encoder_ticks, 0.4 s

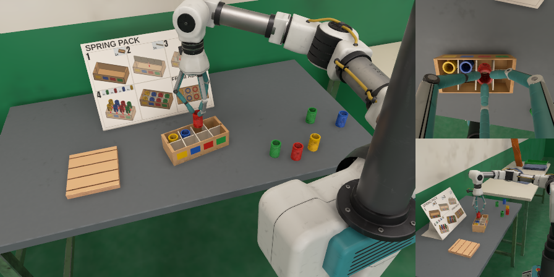R joints 97 19 -81 69 -92 99 -14, 626 -7 127, 0 0 -100, -44 -90 0, 18, tips 0 -15 198, 14 9 199, -13 7 199. Torso joints 281. Base. Camera -116 255 713, 69 -27 -67, -40 -92 -3
3153,2262,1123,2831,1001,3177,1888,18,0,-15,198,14,9,199,-13,7,199,281,0,0,2048

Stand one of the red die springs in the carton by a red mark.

3138,2263,1117,2834,993,3162,1888,3,0,-5,195,2,1,194,1,0,193,281,0,0,2048
